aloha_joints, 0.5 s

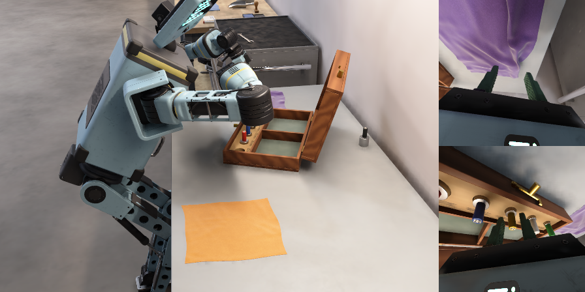R joints 134 45 -94 141 74 -83 85, 411 -136 62, 41 10 -91, -23 97 0, 32. L joints 91 58 -45 125 69 -88 32, 519 254 73, 46 -20 -86, 40 92 1, 56. Torso joints 332. Base. Camera -9 -1659 794, 17 87 -47, 98 -21 -4
[1.589, 1.015, -0.785, 2.175, 1.207, -1.542, 0.563, 0.51, 2.344, 0.778, -1.639, 2.468, 1.294, -1.456, 1.486, 0.29, 0.332, 0.000, 0.000, 0.000]

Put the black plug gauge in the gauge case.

[1.589, 1.015, -0.785, 2.176, 1.207, -1.542, 0.563, 0.51, 2.402, 0.780, -1.572, 2.445, 1.408, -1.486, 1.452, 0.29, 0.332, 0.000, 0.000, 0.000]
